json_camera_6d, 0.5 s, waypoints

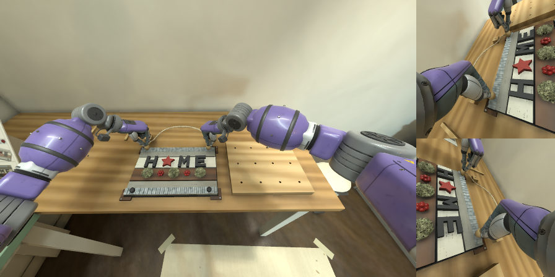R 4 20 614, -2 66 75, -77 -48 41, 0, tips 13 39 125, 17 50 125, 6 43 74, -10 40 66. L -278 21 611, 0 68 73, -76 48 -45, 0, tips 15 -42 125, 16 -54 125, 6 -43 71, -10 -40 62. Base. Head 0 47. Camera 500, 0 -69 -73
{"right": {"position": [0.004, 0.020, 0.614], "rotation": [-0.633, 0.573, -0.521, -0.774, -0.484, 0.409], "gripper": 0.000, "thumb": [0.013, 0.039, 0.125], "index": [0.017, 0.050, 0.125], "middle": [0.006, 0.043, 0.074], "ring": [-0.010, 0.040, 0.066]}, "left": {"position": [-0.278, 0.021, 0.611], "rotation": [0.653, 0.552, -0.518, -0.757, 0.477, -0.446], "gripper": 0.000, "thumb": [0.015, -0.042, 0.125], "index": [0.016, -0.054, 0.125], "middle": [0.006, -0.043, 0.071], "ring": [-0.010, -0.040, 0.062]}, "base": [0.000, 0.000, 0.000], "head": [0.000, 0.816]}

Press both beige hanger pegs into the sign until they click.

{"right": {"position": [0.004, 0.028, 0.623], "rotation": [-0.633, 0.573, -0.521, -0.774, -0.483, 0.410], "gripper": 0.000, "thumb": [0.015, 0.043, 0.124], "index": [0.017, 0.051, 0.125], "middle": [0.006, 0.043, 0.074], "ring": [-0.010, 0.040, 0.065]}, "left": {"position": [-0.278, 0.030, 0.620], "rotation": [0.653, 0.552, -0.519, -0.757, 0.476, -0.447], "gripper": 0.000, "thumb": [0.016, -0.051, 0.122], "index": [0.018, -0.046, 0.123], "middle": [0.006, -0.043, 0.070], "ring": [-0.010, -0.040, 0.063]}, "base": [0.000, 0.000, 0.000], "head": [0.000, 0.817]}
